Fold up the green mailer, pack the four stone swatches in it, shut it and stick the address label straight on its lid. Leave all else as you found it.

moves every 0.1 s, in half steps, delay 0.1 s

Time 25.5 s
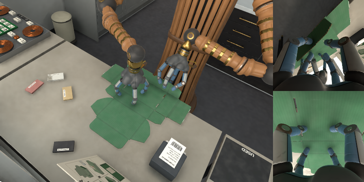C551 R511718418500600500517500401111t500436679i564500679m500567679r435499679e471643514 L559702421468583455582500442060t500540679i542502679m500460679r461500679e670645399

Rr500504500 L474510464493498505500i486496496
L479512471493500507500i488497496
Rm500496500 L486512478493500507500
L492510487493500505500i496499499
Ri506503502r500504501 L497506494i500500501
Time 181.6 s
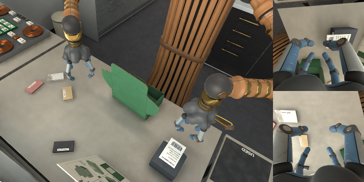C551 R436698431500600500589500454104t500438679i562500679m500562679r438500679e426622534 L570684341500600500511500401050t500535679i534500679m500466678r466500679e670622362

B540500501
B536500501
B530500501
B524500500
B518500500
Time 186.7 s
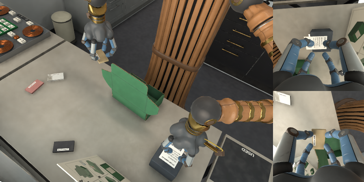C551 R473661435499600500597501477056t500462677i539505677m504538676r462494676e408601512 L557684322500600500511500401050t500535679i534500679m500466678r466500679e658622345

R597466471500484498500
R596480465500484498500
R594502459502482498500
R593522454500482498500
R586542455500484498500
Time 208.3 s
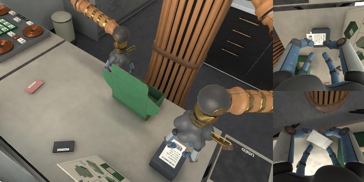C551 R493718453500600500495500400091t500450679i544500679m500561679r456500679e419621521 L557671322500600500511500401050t500535679i534500679m500466678r466500679e658609345

Ri495500500r505500500
Ri495500500r505500500
Ri495500500r505500500
Ri495500500r505500500
Ri495500500r505500500
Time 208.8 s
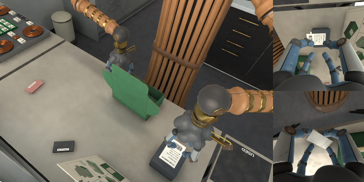C551 R493718453500600500495500400091t500450679i537500679m500561679r463500679e419621521 L557671322500600500511500401050t500535679i534500679m500466678r466500679e658609345

Ri495500500r505500500
Ri495500500r505500500
Ri500500499r506500500
Rt500505498i493500497m500494499r506500497
Rt500510497i487500494m500487498r513500494
Rt500514496i480500492m500481496r518500491
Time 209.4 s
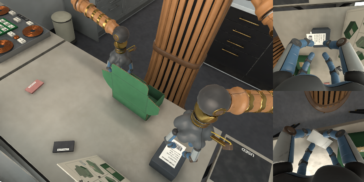C551 R493718453500600500495500400086t500453678i534500679m500559678r469500679e419620521 L557671322500600500511500401050t500535679i534500679m500466678r466500679e658609345

R500496502t500508498i484500493m500486497r513500494e496492490
R498492502t500502499i493501497m500495499r505499498e494490491
R498490502i496500498r504500498e495492495
R500482502t500499501i494500498m501499500r505501498e498494498
R500480502t500504500i492500498m500495500r508501498
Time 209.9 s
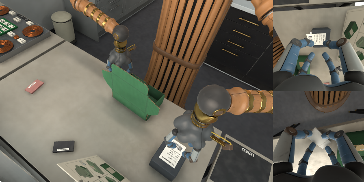C551 R493715453500600500495500400074t500458677i525500676m500552677r475500676e418618521 L557671322500600500511500401050t500535679i534500679m500466678r466500679e658609345

R500484502t500505499i493500498m500494499r507500498
R500488502t500498502i505500504m500502502r495500504
Rt500500502i503500504m500499502r497500504
Ri502500504m500499502r498500504
Rt500504501i497500501m500496501r503500501
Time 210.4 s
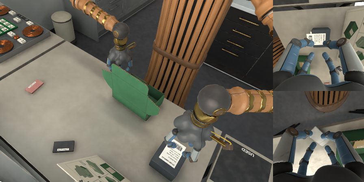C551 R493713453500600500495500400069t500460679i525500679m500549679r475500679e417617521 L557671322500600500511500401050t500535679i534500679m500466678r466500679e658609345

Rt500505500i495500500m500495500r505500500
Rt500505500i494500500m500495500r506500500
Rt500506500i494500500m500494500r506500500
Rt500505500i494500500m500495500r506500500
Rt500505500i494500499m500494500r506500499
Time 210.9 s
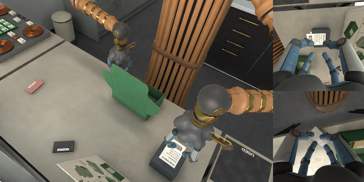C551 R493713453500600500495500400053t500468679i517500679m500541679r483500680e417618521 L557671322500600500511500401050t500535679i534500679m500466678r466500679e658609345

Rt500505500i494500500m500494500r506500500
Rt500505500i494500500m500494500r506500500
Rt500505500i494500500m500494500r506500500
Rt500505500i493500499m500494500r506500499
Rt500505500m500494500
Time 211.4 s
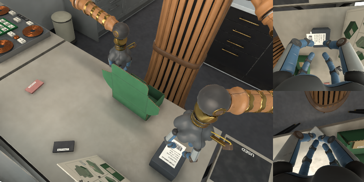C551 R493713453500600500495500400037t500476679i509500680m500533679r491500680e417618521 L557671322500600500511500401050t500535679i534500679m500466678r466500679e658609345

Rt500505500m500494500r503500499
Rt500505500m500494500
Rt500505500m500494500
Rt500506500m500494500
Rt500506500m500494500
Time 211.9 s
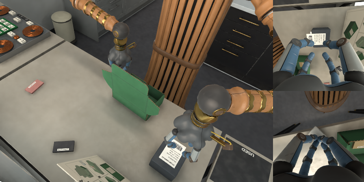C551 R493713453500600500495500400021t500483679i508500680m500524680r491500680e417618521 L557671322500600500511500401050t500535679i534500679m500466678r466500679e658609345

Rt500506500m500494500
Rt500507499m500493499
Rt500500499i506499499m500493499r495499499
Rt500492500i514499501m500500499r487499501
Rt500491498i516498500m500508499r484498499
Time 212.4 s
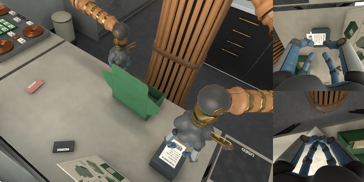C551 R493713453500600500495500400012t500485680i512501679m500516679r488501679e417618521 L557671322500600500511500401050t500535679i534500679m500466678r466500679e658609345

Rt500485499i518499500m500514500r482499500
Rt500483499i518500499m500518500r482500499
Rt500481500i519500500m500519501r481500500
Rt500481500i520500500m500519500r481500500
Rt500482500i519500500m500519500r481500500
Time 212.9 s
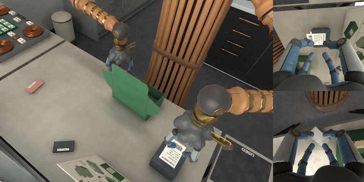C551 R493713453500600500495500400061t500459679i540500679m500540679r461500679e417618521 L557671322500600500511500401050t500535679i534500679m500466678r466500679e658609345

Rt500482500i519500500m500519500r481500500
Rt500483500i519500500m500519500r481500500
Rt500488500i514500500m500514500r486500500
Rt500493500
hold
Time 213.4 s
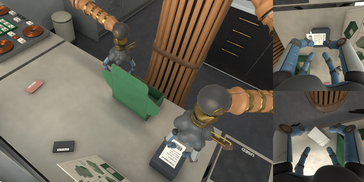C551 R493713453500600500495500400108t500436679i564500679m500563679r437500679e417618521 L557671322500600500511500401050t500535679i534500679m500466678r466500679e658609345

hold
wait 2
R500510500500498500500
R500520498
R499520496500498500500
R499518496
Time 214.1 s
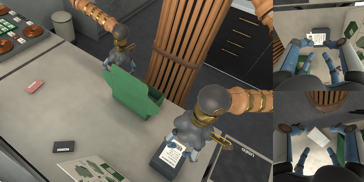C551 R493715452500600500496500400109t500435679i565500679m500564679r436500679e418619520 L557671322500600500511500401050t500535679i534500679m500466678r466500679e658609345

R500516500
R500512502
R500506502
hold
hold
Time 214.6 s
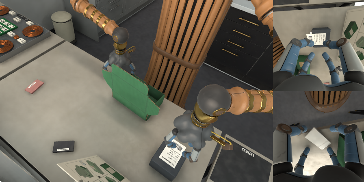C551 R493718452500600500497500400109t500435679i564500679m500564679r436500679e419620520 L557670322500600500511500401050t500535679i534500679m500466678r466500679e658609345

R498502502t500505500i495500500m500495500r505500500
hold
Rt500505500
Rt500505500i495500500m500495500r505500500
Rt500505500i495500500m500495500r505500500
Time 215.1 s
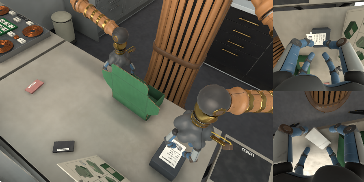C551 R492718452500600500497500400099t500441679i562500679m500560679r439500679e418620520 L557671322500600500511500401050t500535679i534500679m500466678r466500679e658609345

Rt500505500m500495500
Rt500505500i495500500m500495500r505500500
Rt500505500i495500500m500495500r505500500
Rt500500499i495500500m500495500
Rt500499500i495500500m500501500r505500500
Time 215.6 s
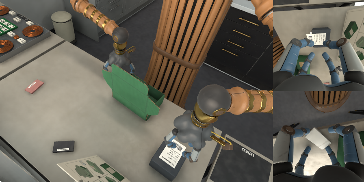C551 R492718452500600500497500400088t500446679i556500679m500554679r444500679e418620520 L557671322500600500511500401050t500535679i534500679m500466678r466500679e658609345

Ri495500500m500501500r505500500
Ri495500500m500501500
Ri495500500r505500500
Ri495500500r505500500
R500504502i495500500
Ri495500500r505500500
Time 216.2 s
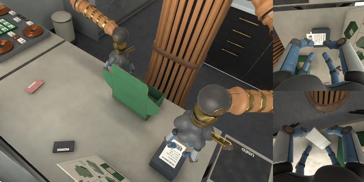C551 R492718452500600500497500400089t500446679i551500679m500554679r449500679e418620520 L557671322500600500511500401050t500535679i534500679m500466678r466500679e658609345

hold
Ri495500500r505500500
Ri495500500r505500500
hold
Ri495500500r505500500
Ri495500500r505500500
Ri495500500
